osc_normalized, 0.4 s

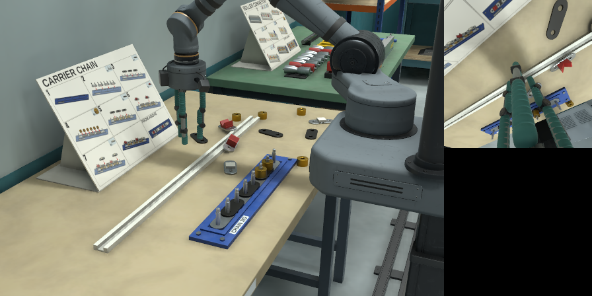R 568 -132 923, 0 0 -100, 15 -99 0, 46. Base. Camera -92 1107 1471, 38 -84 -39, -91 -41 0

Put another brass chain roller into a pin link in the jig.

[0.016, -0.004, -0.027, -0.003, -0.001, 0.033, 0.28, 0.000, 0.000, 0.000]
